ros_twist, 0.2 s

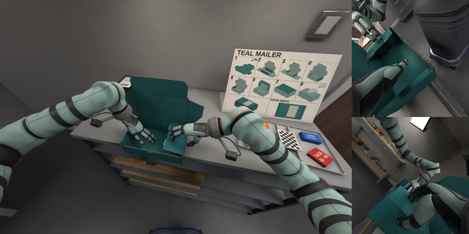R 437 -21 913, 9 40 -91, 19 89 41, 48, tips 13 10 104, 18 69 105, 4 70 105. L 492 176 865, 6 35 -93, 12 93 36, 25, tips 47 -87 63, 22 -121 81, 4 -129 86. Base. Head 0 31. Camera 208 -1 1269, 70 0 -71, 0 -100 0

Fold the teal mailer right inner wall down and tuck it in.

right_twist: {linear: {x: 0.000, y: 0.006, z: -0.023}, angular: {x: -0.06, y: 0.04, z: 0.00}}
right_gripper: {position: 0.046}
right_thumb: {thumb_x: 0.000, thumb_y: 0.000, thumb_z: 0.000}
right_index: {index_x: 0.000, index_y: 0.000, index_z: 0.000}
right_middle: {middle_x: 0.000, middle_y: -0.006, middle_z: 0.000}
left_twist: {linear: {x: 0.000, y: 0.000, z: 0.000}, angular: {x: 0.00, y: 0.00, z: 0.00}}
left_gripper: {position: 0.010}
left_thumb: {thumb_x: 0.000, thumb_y: 0.000, thumb_z: 0.000}
left_index: {index_x: 0.000, index_y: 0.000, index_z: 0.000}
left_middle: {middle_x: 0.000, middle_y: 0.000, middle_z: 0.000}
cmd_vel: {linear: {x: 0.000, y: 0.000}, angular: {z: 0.00}}
head: {pan: 0.00, tilt: 0.00}
